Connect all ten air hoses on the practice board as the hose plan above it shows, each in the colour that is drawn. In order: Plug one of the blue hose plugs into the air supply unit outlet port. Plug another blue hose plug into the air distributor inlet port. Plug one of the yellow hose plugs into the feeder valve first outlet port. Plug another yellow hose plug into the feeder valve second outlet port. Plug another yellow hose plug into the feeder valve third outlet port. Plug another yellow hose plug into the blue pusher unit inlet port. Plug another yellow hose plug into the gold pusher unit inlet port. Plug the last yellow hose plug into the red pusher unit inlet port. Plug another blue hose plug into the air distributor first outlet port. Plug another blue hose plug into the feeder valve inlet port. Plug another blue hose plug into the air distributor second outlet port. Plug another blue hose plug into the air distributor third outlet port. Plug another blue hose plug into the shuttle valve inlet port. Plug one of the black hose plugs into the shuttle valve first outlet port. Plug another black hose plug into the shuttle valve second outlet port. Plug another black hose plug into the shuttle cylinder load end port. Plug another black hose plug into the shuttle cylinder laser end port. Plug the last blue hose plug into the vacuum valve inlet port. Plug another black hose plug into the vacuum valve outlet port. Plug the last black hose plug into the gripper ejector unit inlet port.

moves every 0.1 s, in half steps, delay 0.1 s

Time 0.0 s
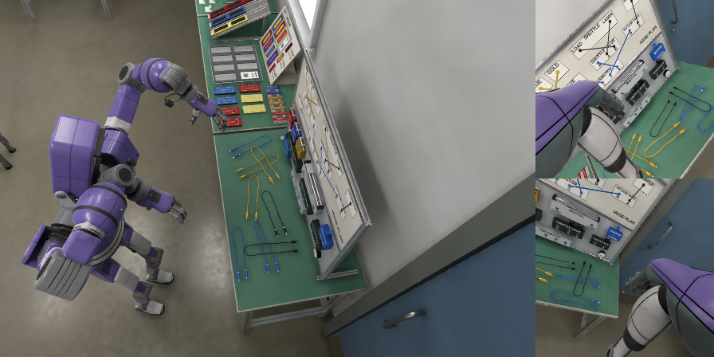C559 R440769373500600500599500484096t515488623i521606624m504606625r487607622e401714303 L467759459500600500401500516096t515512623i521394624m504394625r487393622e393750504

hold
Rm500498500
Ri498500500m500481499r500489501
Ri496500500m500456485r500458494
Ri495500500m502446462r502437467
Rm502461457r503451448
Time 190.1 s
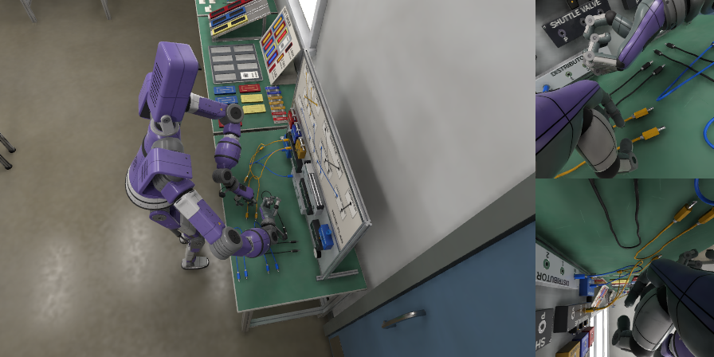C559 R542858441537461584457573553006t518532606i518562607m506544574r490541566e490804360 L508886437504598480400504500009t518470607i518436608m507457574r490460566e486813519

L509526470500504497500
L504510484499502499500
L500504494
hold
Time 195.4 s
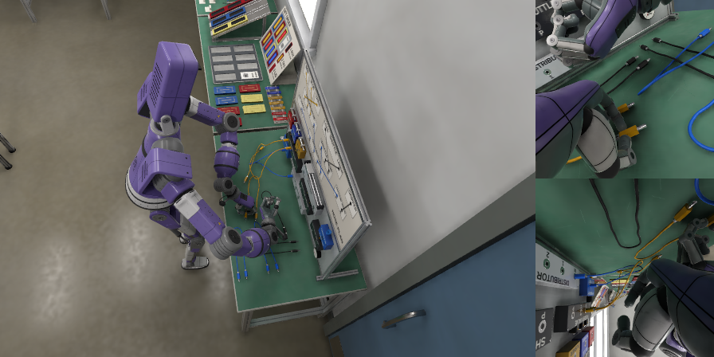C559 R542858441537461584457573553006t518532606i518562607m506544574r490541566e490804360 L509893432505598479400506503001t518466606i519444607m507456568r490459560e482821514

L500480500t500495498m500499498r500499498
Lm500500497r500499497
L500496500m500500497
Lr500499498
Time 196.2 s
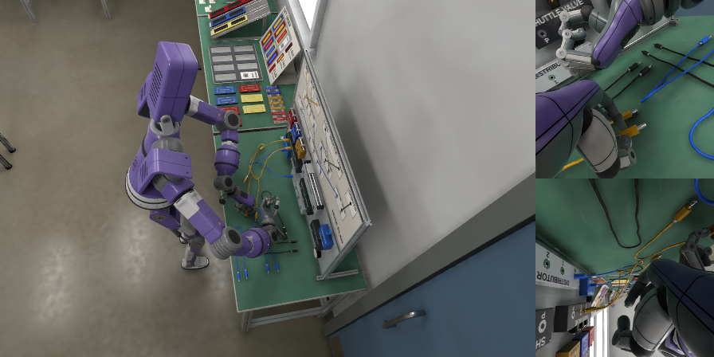C559 R542858441537461584457573553006t518532606i518562607m506544574r490541566e490804360 L509889432504598479400505503001t518466606i519444608m506455563r490457557e482819515

L485462505500494503500
L479452508500492506500
L478448509500492506500i501506497m500500499r500500499
L478452509500492506500t500494497i501507496e509482508
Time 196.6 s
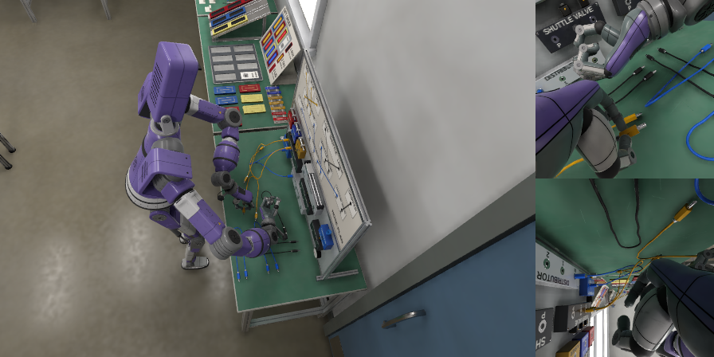C559 R542858441537461584457573553006t518532606i518562607m506544574r490541566e490804360 L505880434502598479400502498001t518466606i519444608m506455563r490457556e484817517

L484450512500488503500t500493497i501508496
L491450516500484503500t500491496i501509495
L497452519500480503500i502510494
L501448523501476501500t501489495e507486501
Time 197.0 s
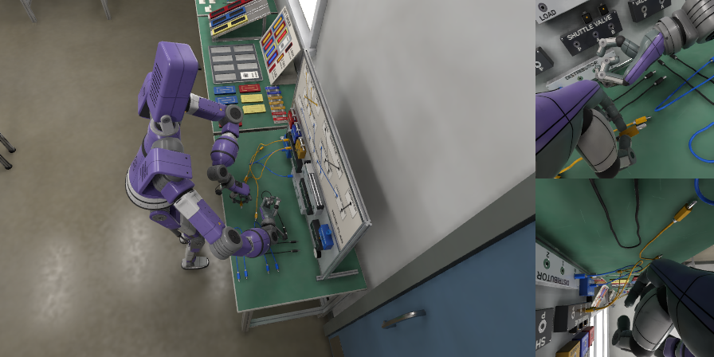C559 R542858441537461584457573553006t518532606i518562607m506544574r490541566e490804360 L502870436502598479401500489001t518465606i518444608m506455562r490457556e485814518

L502450524501474501500
L505452521500474500500
L504454522501474499500i502511493
L505452524503474500500
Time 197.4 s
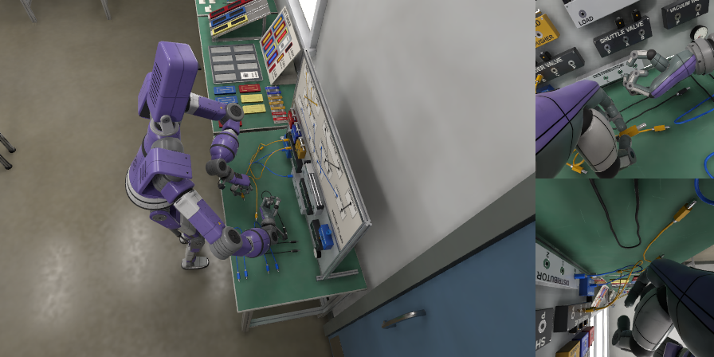C559 R542859441537461584457573553006t518532606i518562607m506544574r490541566e490804360 L503858442507598480405500468001t518465606i519444608m506455562r490457556e486812518

L505450524501474501500e510484493
L505452521500476500500e515472492
L508462515500480500500e515472492
L506474511500488500500
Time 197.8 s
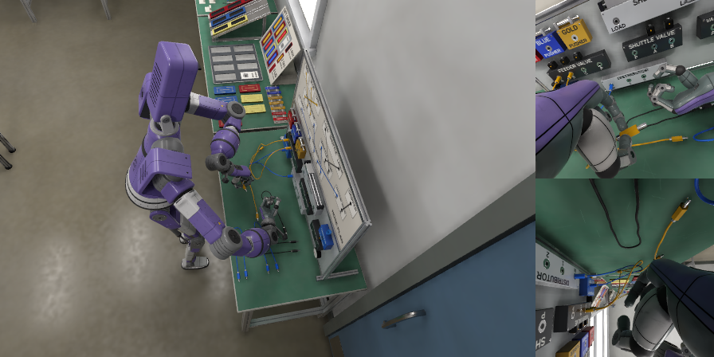C559 R542858441537461584457573553006t518532606i518562607m506544574r490541566e490804360 L504848447510598481412500452001t518465606i520444608m506455562r490457556e488809517

L503488506t501492496i501509494e507486498
L501498501503498500500t500495498i500506496
Lt500496498
hold
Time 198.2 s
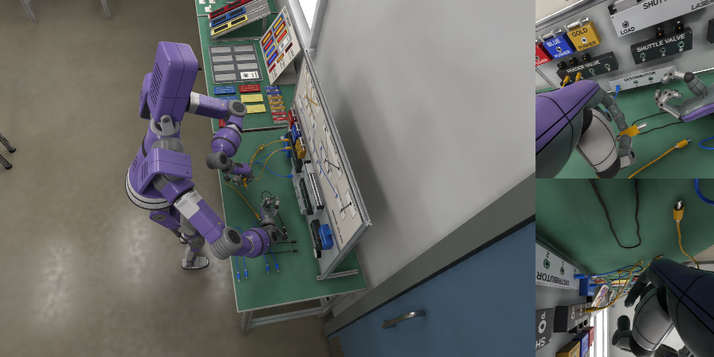C559 R542858441537461584457573553006t518532606i518562607m506544574r490541566e490804360 L505846448510598483414500449001t518465607i519444608m506455562r490457556e490806517

Li500505497
hold
hold
hold
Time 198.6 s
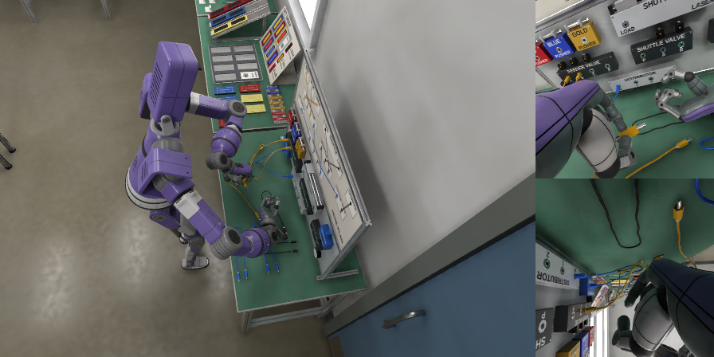C559 R542858441537461584457573553006t518532606i518562607m506544574r490541566e490804360 L505846448510598483414500449001t518466607i519444608m506455562r490457556e490806516

hold
hold
hold
hold
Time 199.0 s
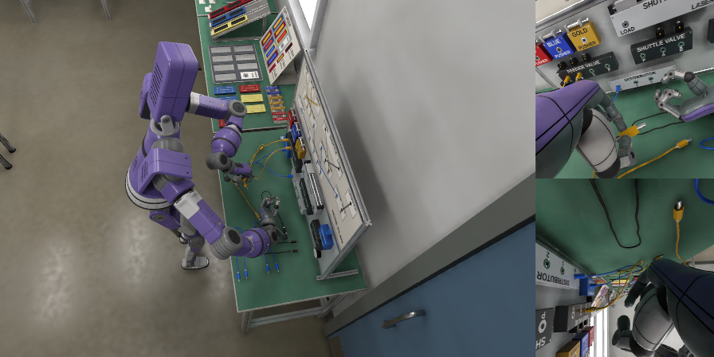C559 R542858441537461584457573553006t518532606i518562607m506544574r490541566e490804360 L505846447510598483414500449001t518466607i519444608m506455562r490457556e490806516

hold
hold
hold
hold
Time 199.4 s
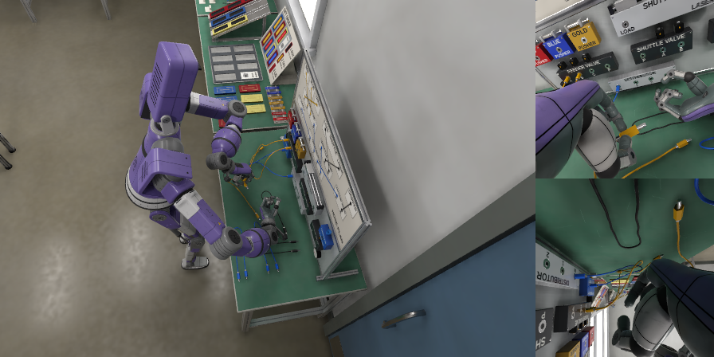C559 R542858441537461584457573553006t518532606i518562607m506544574r490541566e490804360 L505846447510598483414500449001t518466607i519444608m506455562r490457556e490806516

hold
hold
hold
hold
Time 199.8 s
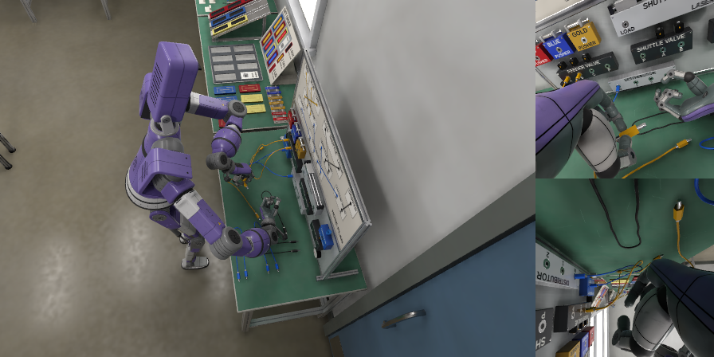C559 R542858441537461584457573553006t518532606i518562607m506544574r490541566e490804360 L505846447510598483414500449001t518466607i519444608m506455562r490457556e490806516

L508502512500494500500
L514504526500484500500e501490517
L522506542500476500500e502480524
L529508551500470500500e501478528
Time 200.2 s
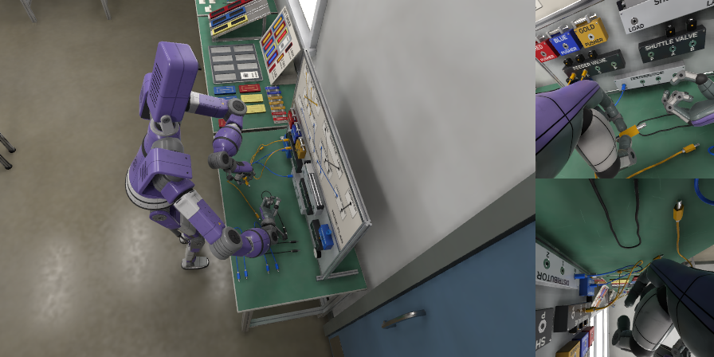C559 R542858441537461584457573553006t518532606i518562607m506544574r490541566e490804360 L507847451512598483418500442001t518466607i519444608m506455562r490457556e490805518

L534510555500466500500e501482528
L534508555500466500500e500484527
L532510557500466500500e497488527
L532508557500466500500e497488527
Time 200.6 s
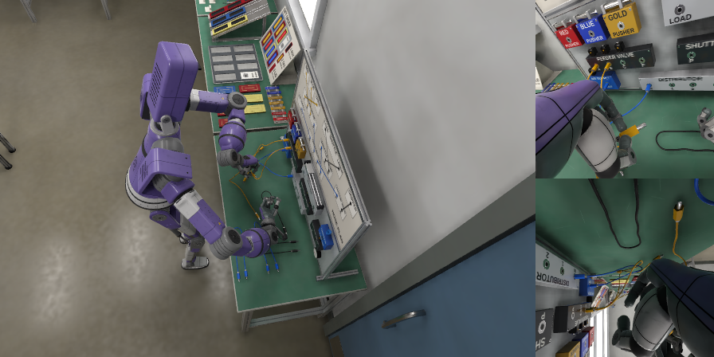C559 R542858441537461584457573553006t518532606i518562607m506544574r490541566e490804360 L515849465516598487438500422001t518466607i519444608m506455562r490457556e490800526

L529508557501466501500e497488524
L531508555501466501500
L532508551501466499500e495494517
L533512550501468499500
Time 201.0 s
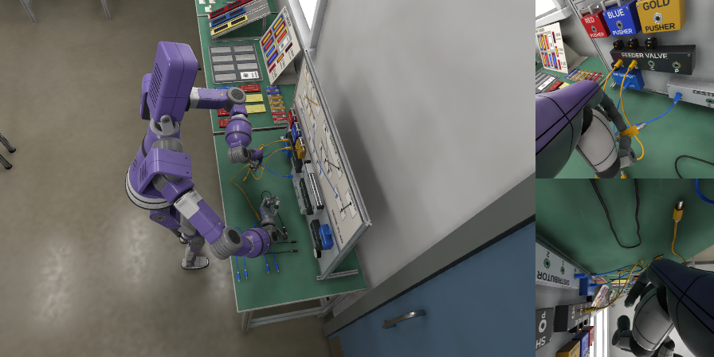C559 R542858441537461584457573553006t518532606i518562607m506544574r490541566e490804360 L522851477518598492460500408001t518466607i519444608m506455562r490457556e489799530

L542512544501468499500
L550514535500466500500
L555512529503466500500e508500480
L556512527503468500500t500495498i501506496
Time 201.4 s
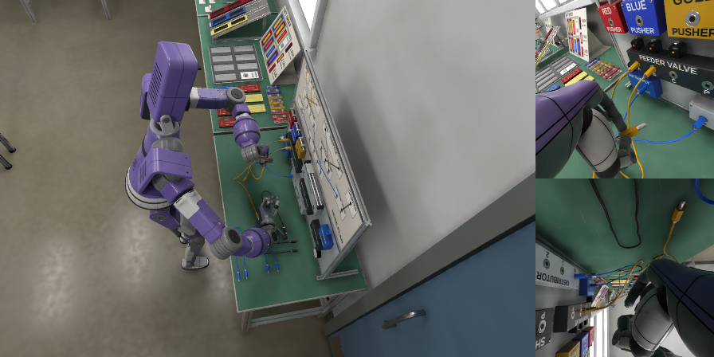C559 R542858441537461584457573553006t518532606i518562607m506544574r490541566e490804360 L531854485520598496481500402001t518466607i519444608m506455562r490457556e488800530

L556514527503468500500t501493497i502507495
L555516529503468500500t501492497i502508495
L556514527503470497500t501491496i502509495
L556510524503474497500t501490495i502510494
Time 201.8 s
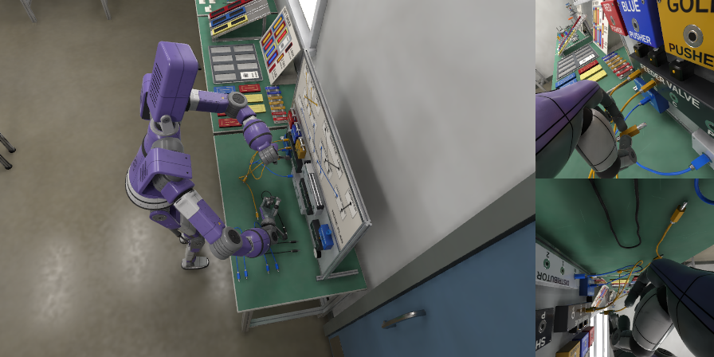C559 R542858441537461584457573553006t518532606i518562607m506544574r490541566e490804360 L545857492520598504508503400001t519465607i520444608m506455562r490457556e491800521

L543506515501482499500i501511493
L529502507499490499500t501489495
L514500502t502489494
L504500501501500499500t502490495i496508494
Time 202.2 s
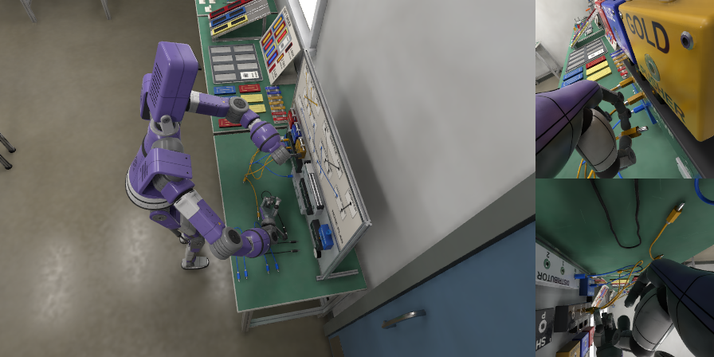C559 R542858441537461584457573553006t518532606i518562607m506544574r490541566e490804360 L552858495519598506518502402000t518466607i525446607m506455562r490457556e492800516

L500500500501500499500t502494497i495506496
Lt502495497i496504497
hold
Li501504498
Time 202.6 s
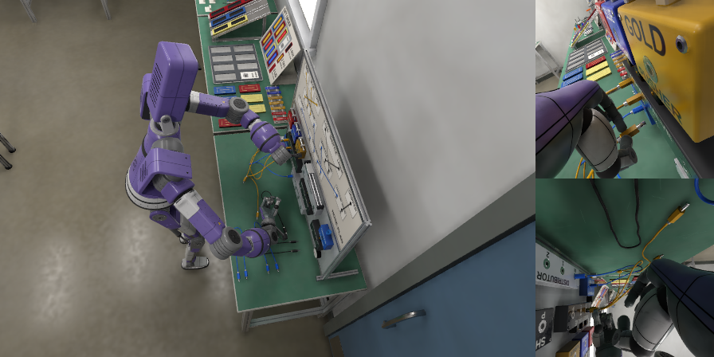C559 R542858441537461584457573553006t518532606i518562607m506544574r490541566e490804360 L552858495520598506518503402001t519466607i519445608m506455562r490457556e492800515

hold
hold
L501500501
L506498503499504501500
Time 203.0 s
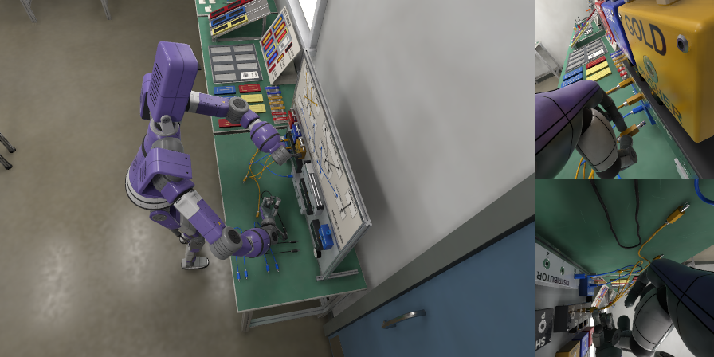C559 R542858441537461584457573553006t518532606i518562607m506544574r490541566e490804360 L552858495520598506518503402001t519466607i519444608m506455562r490457556e492800515

L507498501500506503500e504488498
L508498500500506503500
L508498500500506503500
L508498500499506501500
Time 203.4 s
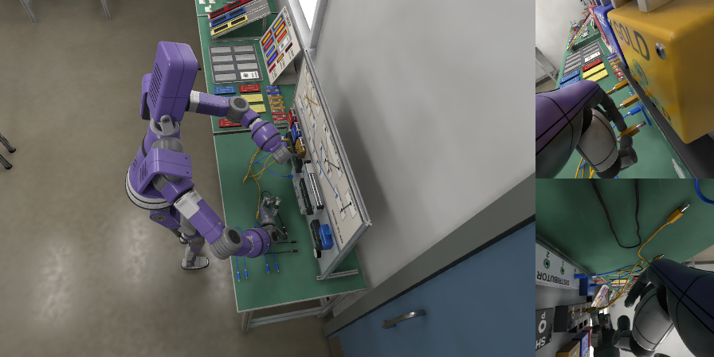C559 R542858441537461584457573553006t518532606i518562607m506544574r490541566e490804360 L553858495518598505514503401001t519466607i519444608m506455562r490457556e493798515

L506498500499506501500
hold
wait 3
L501500501
L503500503
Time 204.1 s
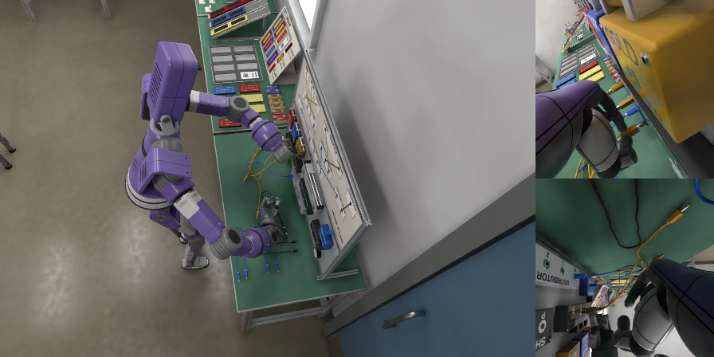C559 R542858441537461584457573553006t518532606i518562607m506544574r490541566e490804360 L554857495517598504511502401001t519466607i519444608m506455562r490457556e493797515

L506500503
L507498501
L508498500
L507500501
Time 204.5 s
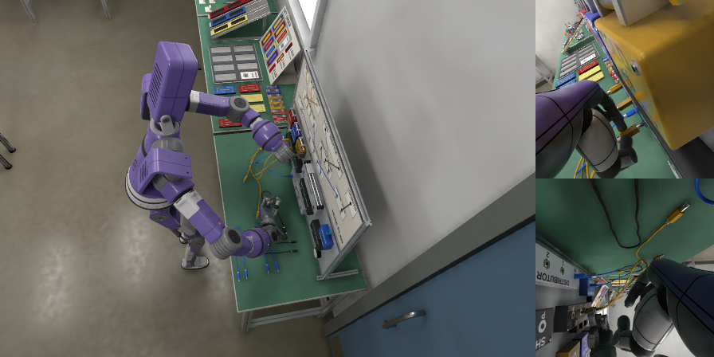C559 R542858441537461584457573553006t518532606i518562607m506544574r490541566e490804360 L556857496517598504511502401001t519466607i519444608m506455562r490457556e493797514

L507500501
Lt500495498i501505497
Lt500493497i501506496
Lt500492496i501507495
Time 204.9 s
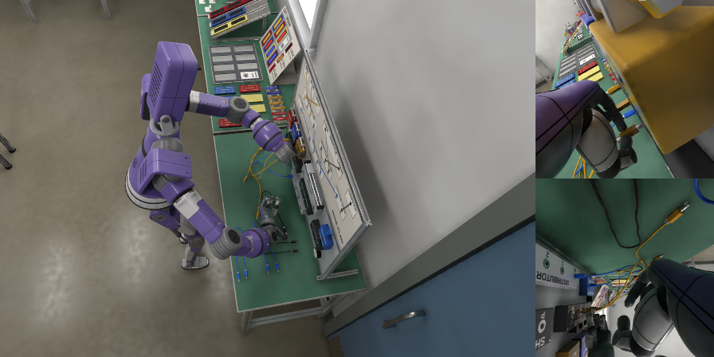C559 R542858441537461584457573553006t518532606i518562607m506544574r490541566e490804360 L556857496517598504511502401001t519466607i519444608m506455562r490457556e493797513

Lt501491496i502508495
Lt501490495i502509494
Lt501489495i502510494
hold
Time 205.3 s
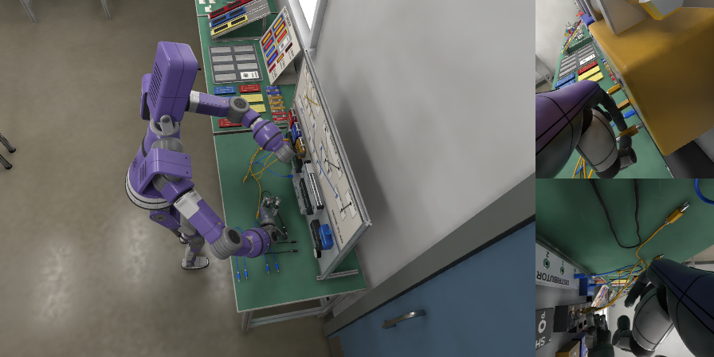C559 R542858441537461584457573553006t518532606i518562607m506544574r490541566e490804360 L556857496517598504511502401001t518465607i519444608m506455562r490457556e493797514

hold
Li501511493
hold
Lt501487492i500514490m500500501
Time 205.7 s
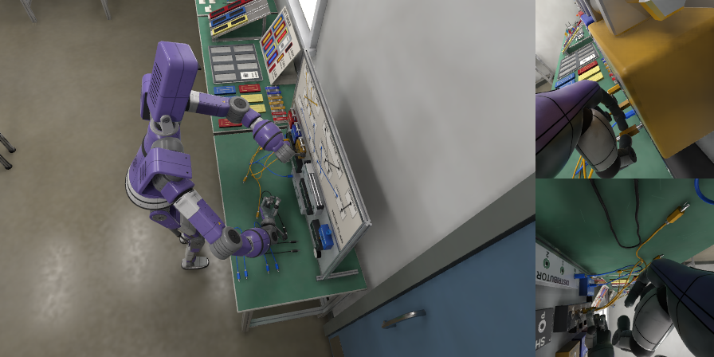C559 R542858441537461584457573553006t518532606i518562607m506544574r490541566e490804360 L556857496517598504511502401000t519465607i521444609m506455562r490457556e493797514

L504500496t502480487i500521483r500500501
L504500496t503478485i501523481
L506500497501500499500t504477484i504523482
L507500498t505476484
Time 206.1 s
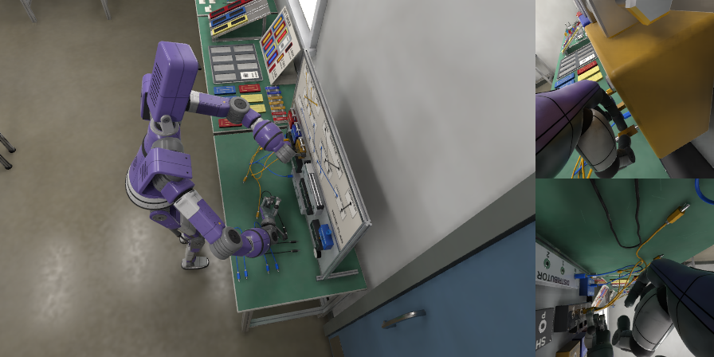C559 R542858441537461584457573553006t518532606i518562607m506544574r490541566e490804360 L557857496517598504511502401000t517464607i519444608m506455563r490457556e493797513

L508500500m500500499r500500499
L510500501
L511500500
L513500501
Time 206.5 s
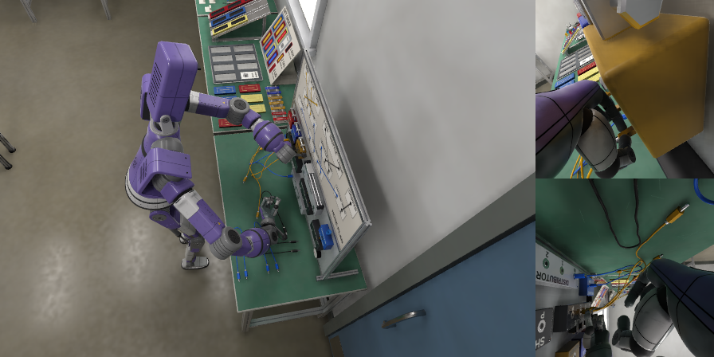C559 R542858441537461584457573553006t518532606i518562607m506544574r490541566e490804360 L558857496518598505512503401000t518464607i519444608m506455562r490457556e493797511

L514500502
L516498501
L513500501
hold
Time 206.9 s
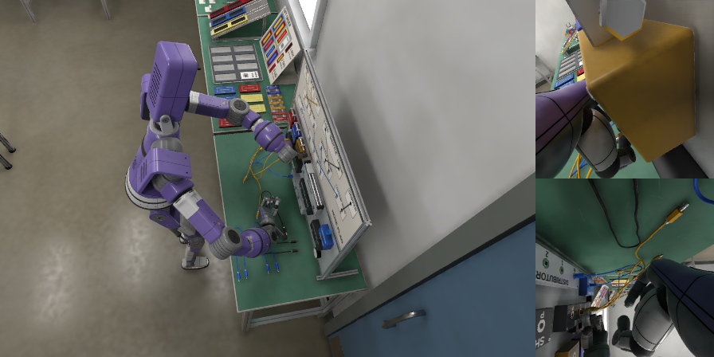C559 R542858441537461584457573553006t518532606i518562607m506544574r490541566e490804360 L559857496518598505511503401000t518464607i519444608m506455562r490457556e494797510

hold
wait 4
L506500500
L503500500
L500500500
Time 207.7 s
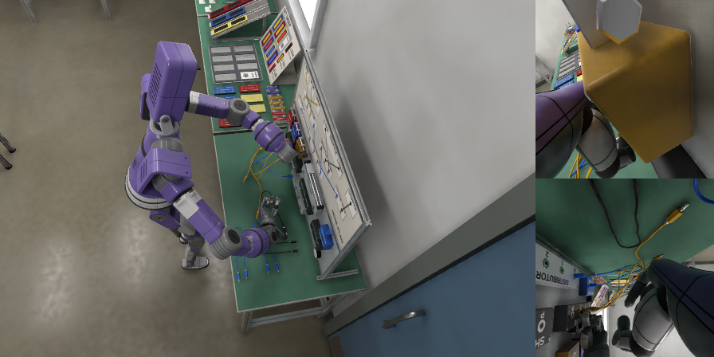C559 R542858441537461584457573553006t518532606i518562607m506544574r490541566e490804360 L559857496518598505511503401000t518464607i519444608m506455562r490457556e494797511

L497498497
L494498497
L494498497t504479486i505521484
Lt504477484i506523482
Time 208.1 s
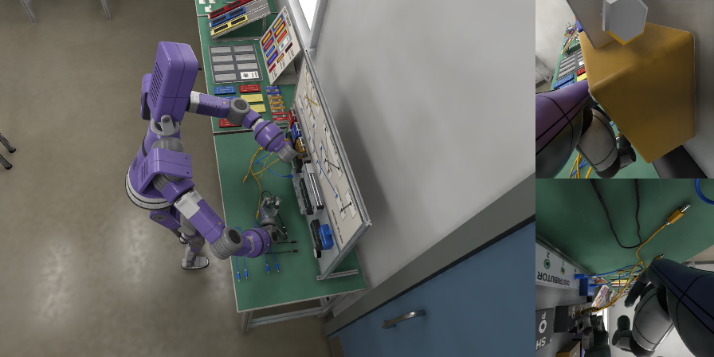C559 R543859441537461584457573553006t518532606i518562607m506544574r490541566e490804360 L559857496518598505511503401000t518464607i519444608m506455562r490457556e494797512

hold
hold
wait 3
L497500500t502482488i504518487
Lt500493497i501507497
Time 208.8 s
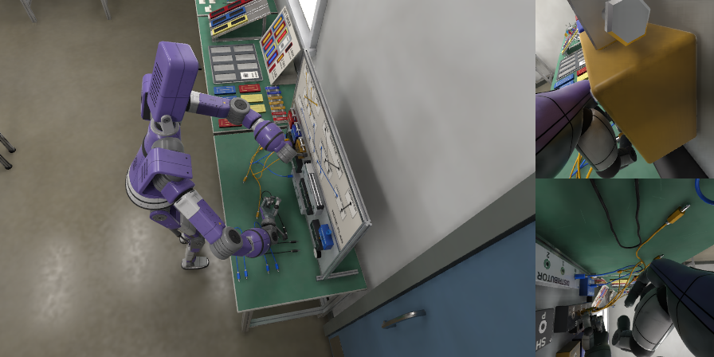C559 R543859441537461584457573553006t518532606i518562607m506544574r490541566e490804360 L559857496518598505511503401000t519464607i519444608m506455562r490457556e494797512

Lt500501500i500499500
L499500499
Lt500502500i500498500
L500500500t500503500i500498500
Lt500506499i499493499m500501502r500501502
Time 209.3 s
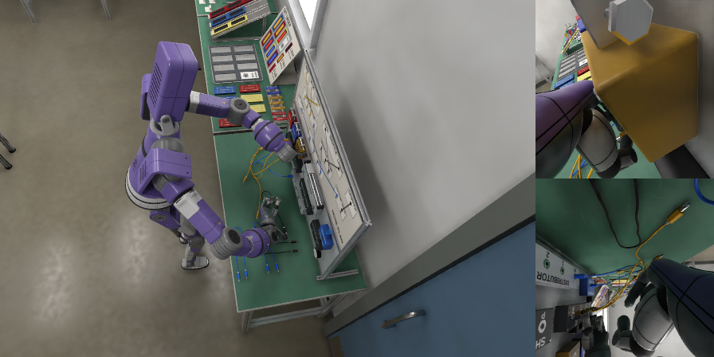C559 R542858441537461584457573553006t518532606i518562607m506544574r490541566e490804360 L558857496518598505511503401003t519466607i518442609m506455562r490457556e493797512

Lt499505500m500501506r500501505
Lt499502500r500503506
Lm500500506r500502506
Lt499499499m500500506r500501505
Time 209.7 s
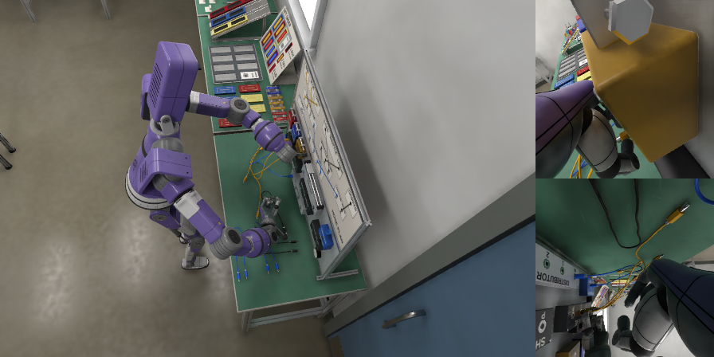C559 R542858441537461584457573553006t518532606i518562607m506544574r490541566e490804360 L558857496518598505511503401010t518471607i518436608m506456567r490459560e493797512

hold
Lr500500502
Lm500500502
Lm500500501r500500501
L497500500
